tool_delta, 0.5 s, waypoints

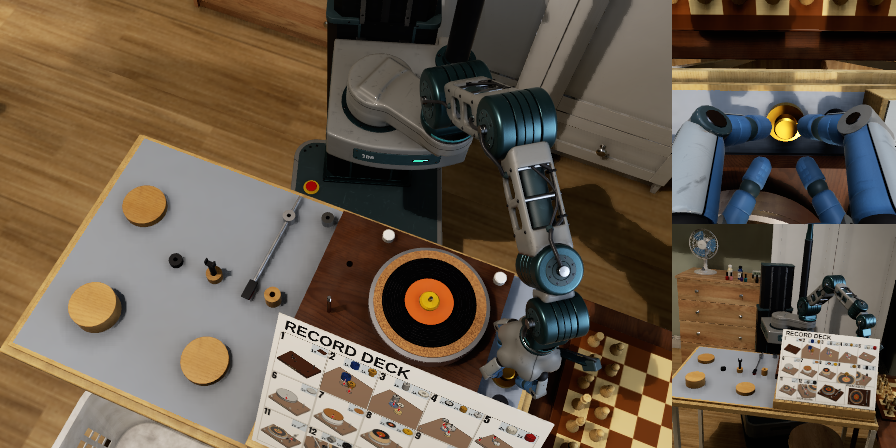R 333 1211 332, 0 100 1, -92 0 -39, 41, tips 0 -29 157, 30 0 157, 0 31 157, -32 0 158. Base. Camera 2053, 1 89 45, 100 -1 0

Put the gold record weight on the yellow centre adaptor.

R501501508500500500498t500500501i499500501m500498500r503500500 B500500500
